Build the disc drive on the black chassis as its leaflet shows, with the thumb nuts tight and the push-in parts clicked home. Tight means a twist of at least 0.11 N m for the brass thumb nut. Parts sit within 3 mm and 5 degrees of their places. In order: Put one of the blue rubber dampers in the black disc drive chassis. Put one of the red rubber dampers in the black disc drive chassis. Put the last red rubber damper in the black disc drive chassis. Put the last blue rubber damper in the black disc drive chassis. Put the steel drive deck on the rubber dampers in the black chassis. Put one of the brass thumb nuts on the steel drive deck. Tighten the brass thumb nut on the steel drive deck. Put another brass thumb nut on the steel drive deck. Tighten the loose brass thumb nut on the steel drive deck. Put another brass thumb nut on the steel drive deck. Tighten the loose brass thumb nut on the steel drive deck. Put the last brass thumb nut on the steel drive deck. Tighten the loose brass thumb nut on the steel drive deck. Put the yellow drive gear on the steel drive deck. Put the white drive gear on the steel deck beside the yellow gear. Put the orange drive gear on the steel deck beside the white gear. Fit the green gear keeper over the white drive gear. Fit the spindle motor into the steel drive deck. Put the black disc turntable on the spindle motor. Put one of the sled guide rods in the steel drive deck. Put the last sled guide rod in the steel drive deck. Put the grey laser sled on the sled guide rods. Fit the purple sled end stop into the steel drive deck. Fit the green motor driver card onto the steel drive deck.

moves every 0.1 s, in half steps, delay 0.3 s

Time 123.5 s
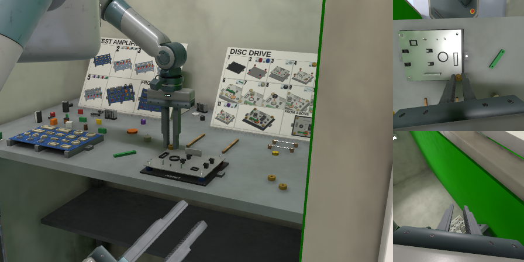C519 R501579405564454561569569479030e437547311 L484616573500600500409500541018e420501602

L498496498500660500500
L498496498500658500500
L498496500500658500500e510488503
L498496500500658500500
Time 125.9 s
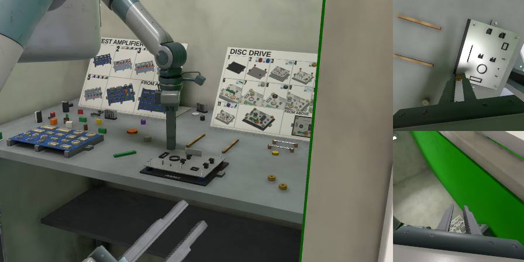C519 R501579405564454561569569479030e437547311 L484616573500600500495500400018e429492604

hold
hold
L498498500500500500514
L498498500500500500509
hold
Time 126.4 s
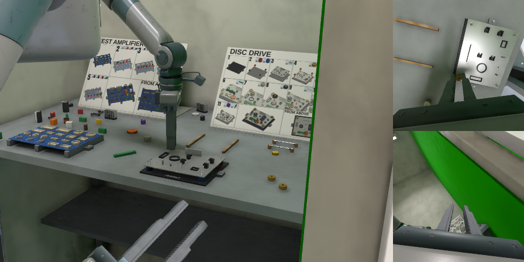C519 R501579405564454561569569479030e437547311 L484616573500600500493500400018e429492604

hold
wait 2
L498498498500470500500
L498498498500440500500
L498498498500406500500
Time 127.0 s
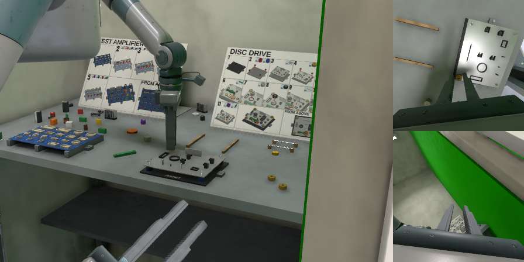C519 R501579405564454561569569479030e437547311 L484616574500600500493500400027e429492604

L498496498500390500500
L498498498500388500500
L498498498500398500500
L500498498500428500500
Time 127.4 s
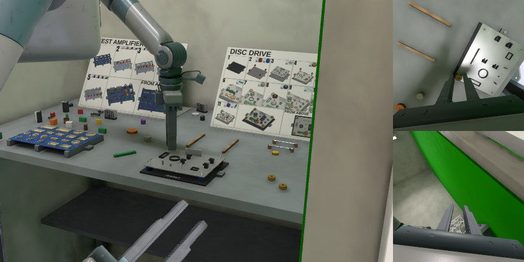C519 R501579405564454561569569479030e437547311 L484616574500600500533500406027e427493604

L500498498
hold
hold
hold
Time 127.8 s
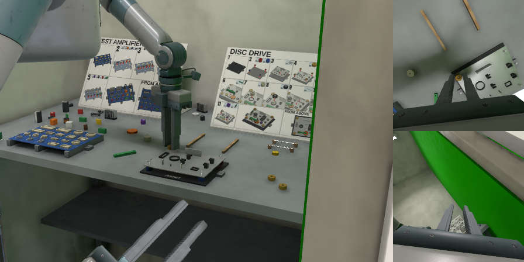C519 R501579405564454561569569479030e437547311 L484616573500600500570500428027e426494604

hold
L498498498502500500473
hold
hold
L498498498500500500500
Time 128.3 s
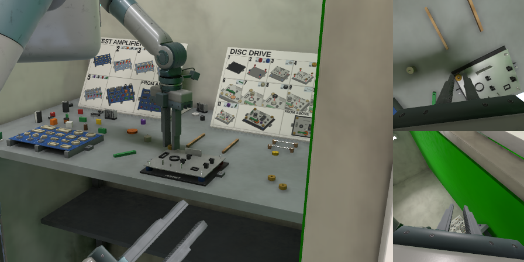C519 R501579405564454561569569479030e437547311 L484616573500600500572500431019e426495604

L498498498500508500500
L498498498500520500500
L498498498500532500500e508494501
L498498498500540500500
L500498500500544500500
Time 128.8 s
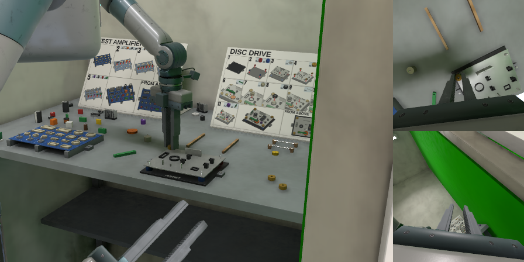C519 R501579405564454561569569479030e437547311 L484616573500600500571500430019e426495604

L498498498500544500500
L498498500500544500500
L498498498500546500500
L498498498500490500500
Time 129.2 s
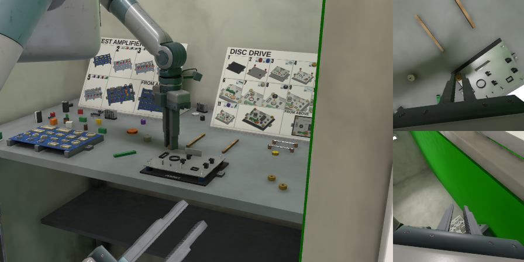C519 R501579405564454561569569479030e437547311 L484616573500600500557500418018e427494604

hold
hold
hold
hold
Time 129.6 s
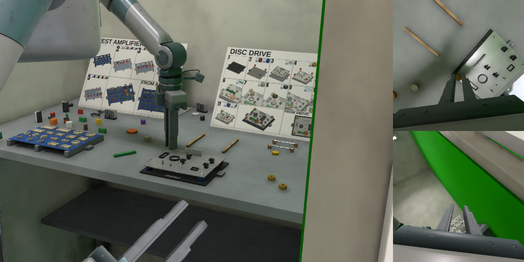C519 R501579405564454561569569479030e437547311 L484616573500600500540500408018e427493604

L500498498500498500514
L500498500500500500510
hold
hold
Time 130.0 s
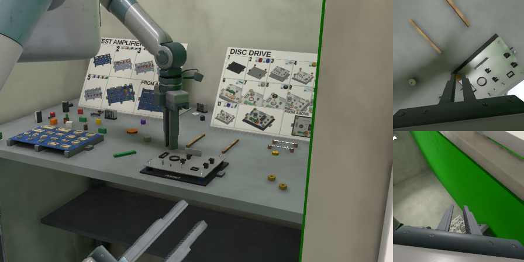C519 R501579405564454561569569479030e437547311 L484616573500600500551500414018e427494604

hold
L498498498
hold
hold
hold
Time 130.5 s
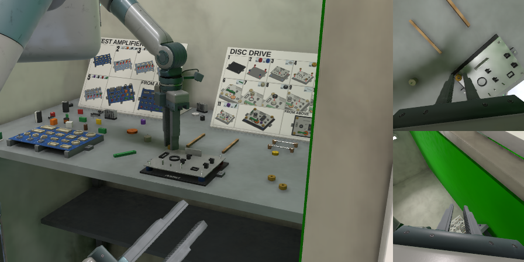C519 R501579405564454561569569479030e437547311 L484616573500600500551500414028e427494604

hold
hold
L498498498
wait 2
L498490498
L498482498
L500468498
L505456494500496500500
L517450487500490500500
L536450475500482500500
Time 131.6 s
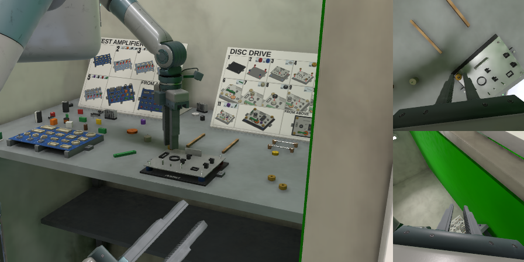C519 R501579405564454561569569479030e437547311 L484614573500600500551500414028e426493604

L566462458500470500500
L594474442500458500500
L617486428500448500500e622526485
L632492419500440500500
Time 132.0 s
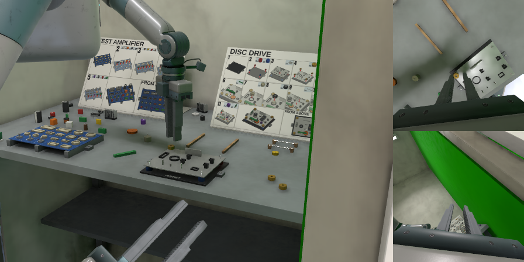C519 R501579405564454561569569479030e437547311 L487607571500600500556500417028e425491604

L640494414502438500500
L643496410502436500500
L643496410500436500500
L641498410500436498500
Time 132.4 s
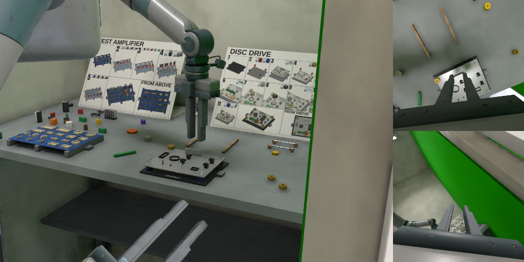C519 R501579405564454561569569479030e437547311 L505605561500600500577500436028e441495602

L640498412500436498500
L638500414500438498500
L623504423500444498500e615530426
L604512435500452498500
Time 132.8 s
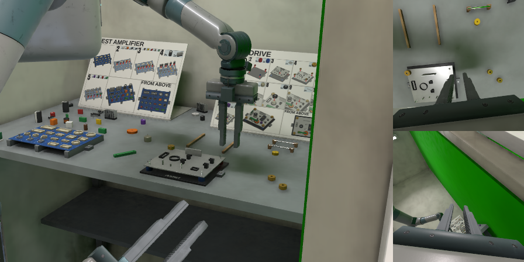C519 R501579405564454561569569479030e437547311 L531605546500600500596500470028e469503592

L575516452500464498500
L549520470500476498500
L524520484
L509516495
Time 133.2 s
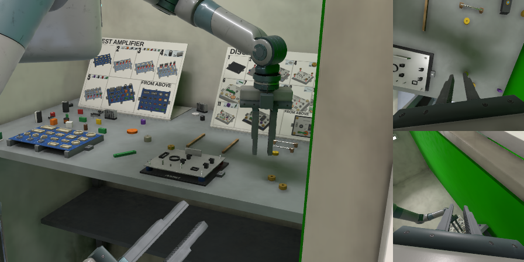C519 R501579405564454561569569479030e437547311 L547606536499600500600501496028e483507584

L502510498
L500504500
hold
hold
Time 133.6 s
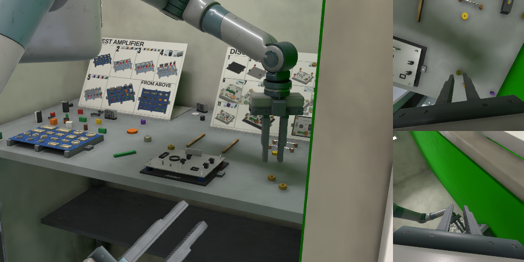C519 R501579405564454561569569479030e437547311 L552609533500600500600500504028e488510579

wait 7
L498498502
hold
hold
L498502500
L498508500
L498524498
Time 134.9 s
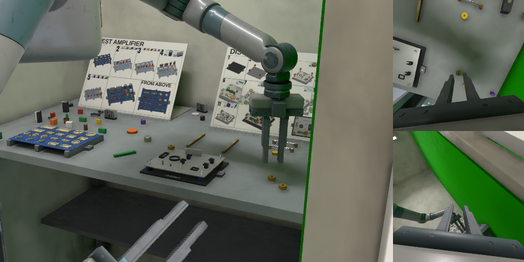C519 R501579405564454561569569479030e437547311 L552610533500600500600500504028e488510579

L496540498
L496552498
L496556500
L498546500
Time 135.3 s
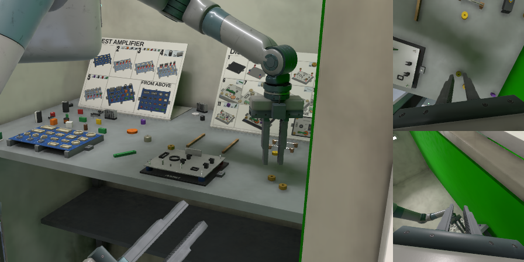C519 R501579405564454561569569479030e437547311 L552613533500600500600500504028e488512578

L498532500
hold
hold
hold
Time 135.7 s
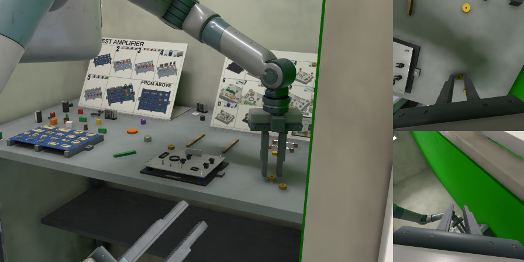C519 R501579405564454561569569479030e437547311 L552621533500600500600500504028e488516575

hold
L498498500500500500472
hold
hold
hold
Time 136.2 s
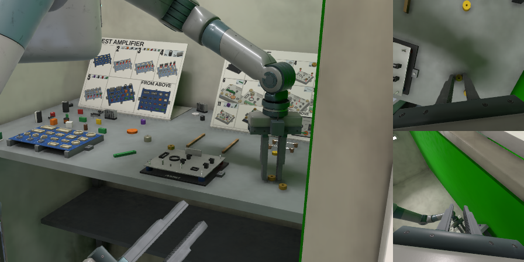C519 R501579405564454561569569479030e437547311 L552622533500600500600500504021e488517575

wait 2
L498490500
L498482500
L498466500
L496454500
L490444497500492500500
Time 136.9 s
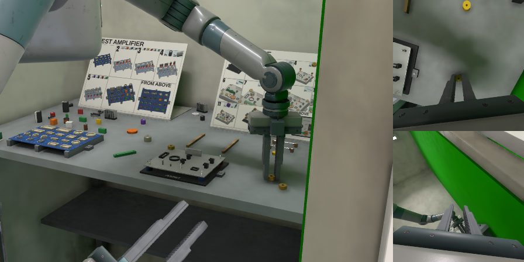C519 R501579405564454561569569479030e437547311 L552621533500600500600500504018e488517575

L476442496500480500500e490468523
L452448494500460500500
L428456492500438500500
L399472487500414502500
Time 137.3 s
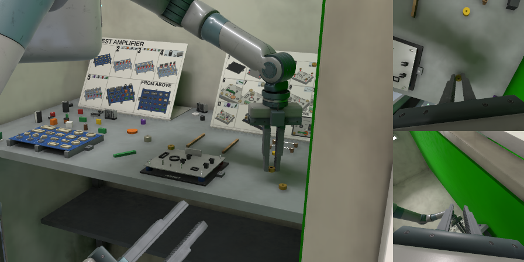C519 R501579405564454561569569479030e437547311 L551615533500600500600500505018e488514577

L379484485500396502500
L367494484500386502500
L365500484500382500500
L373504485500388500500
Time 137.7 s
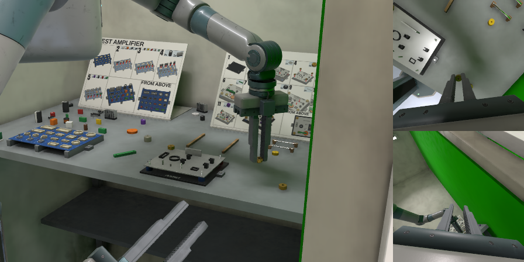C519 R501579405564454561569569479030e437547311 L538608531500600501589499545018e478512584

L385506486500400500500e422526523
L411510488498422500500
L437512490498444500500
L462512495498466502500
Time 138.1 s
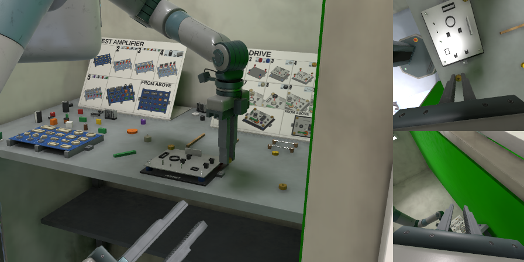C519 R501579405564454561569569479030e437547311 L518608529500600501547499588018e464517589

hold
L492504499
L496502500
hold
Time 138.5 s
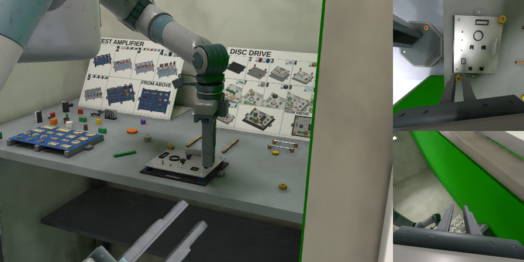C519 R501579405564454561569569479030e437547311 L510610527500600500524500597018e458519590

hold
hold
hold
hold
hold
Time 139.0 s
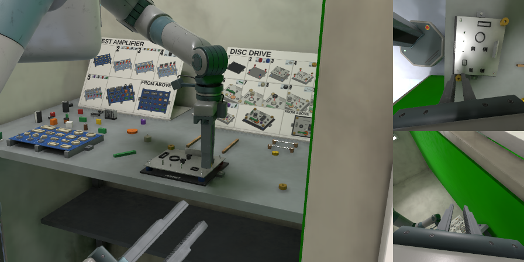C519 R501579405564454561569569479030e437547311 L510611527500600500523500597018e458519590

hold
L496498500
L492498501
L488498501
L484500503
L484500503500500498500
L484500503
L486502501
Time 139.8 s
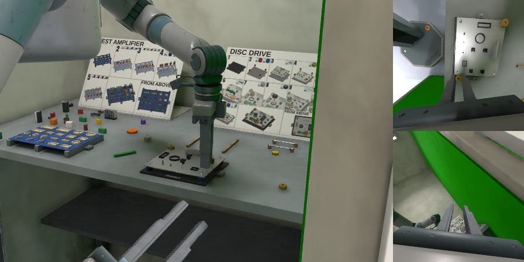C519 R501579405564454561569569479030e437547311 L508611528500600500523500597018e457519591

L488504501
L492508501
L496508502
L498512500
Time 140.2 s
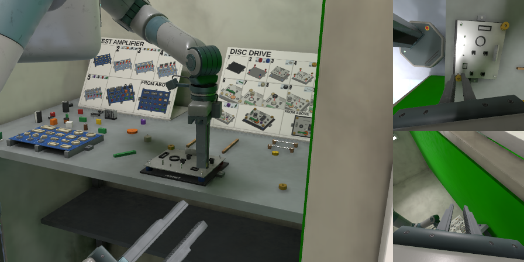C519 R501579405564454561569569479030e437547311 L506611528500600500523500597018e455519591

L498512498
L498514498
L498514500
L500512500
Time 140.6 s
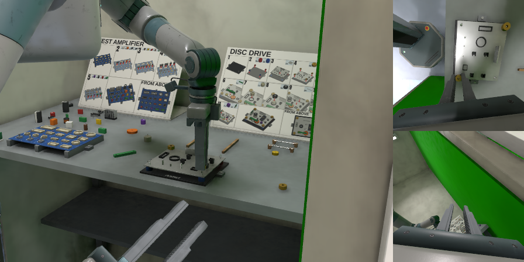C519 R501579405564454561569569479030e437547311 L506613528500600500523500597018e455520591

L500508500
hold
hold
L500502500502534500500
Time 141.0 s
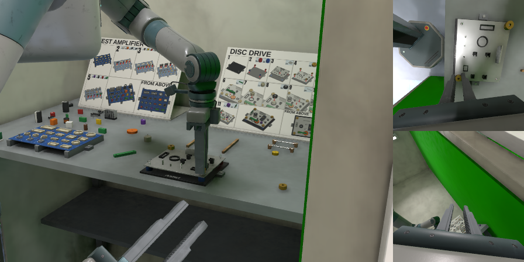C519 R501579405564454561569569479030e437547311 L506615528500600500523500597018e455521591

L500500500502570500500
L500500500502608500500e528470504
L500500500500630500500
L500500500500642500500
L502500500500646500500
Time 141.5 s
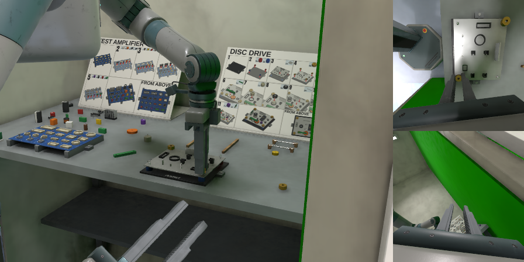C519 R501579405564454561569569479030e437547311 L506615528500600500542500591018e456519591

L502500500502648500500
L502500498502648500500e542460500
L502500498502648500500
L502500498500650500500
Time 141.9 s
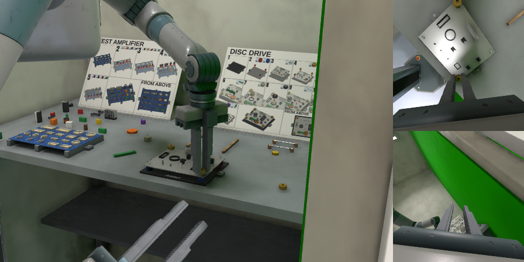C519 R501579405564454561569569479030e437547311 L506615529500600500589500547018e460515592

L500500496500650500500
L500500496500650500500
L500500496500648500500e549456490
L500500496500648500500
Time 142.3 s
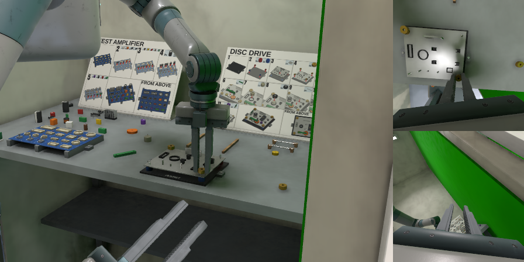C519 R501579405564454561569569479030e437547311 L506615529500600501595500469018e466509592

L500498496500648500500
L498498496500650502500
L498498496500650502500
L498498496500648500500
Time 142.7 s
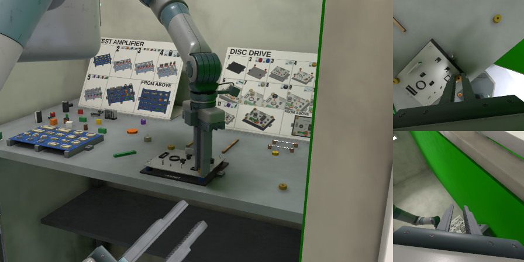C519 R501579405564454561569569479030e437547311 L506615528500600501534500406018e475500590

L498498496500638500500e529476487
L498498496500614500515e506496497
L498498498500546500510
L498500500500472500500
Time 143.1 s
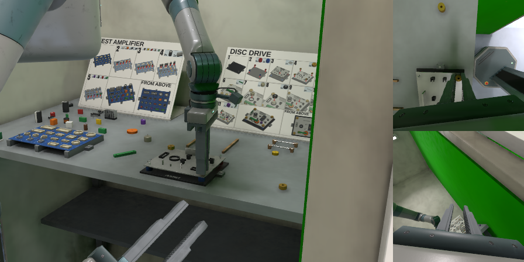C519 R501579405564454561569569479030e437547311 L506615528500600500455500411018e483493587

L496500502500404500500
L498500502500364500500
L498498502500344498500
L498498502500338498500
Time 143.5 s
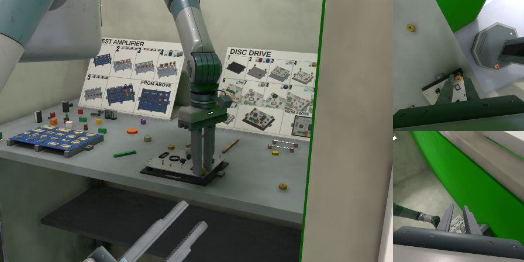C519 R501579405564454561569569479030e437547311 L507615528500600500436500423028e480496589

L498498502500336498500
L498498500500336498500
L498500500500336498500
L498500500500336498500
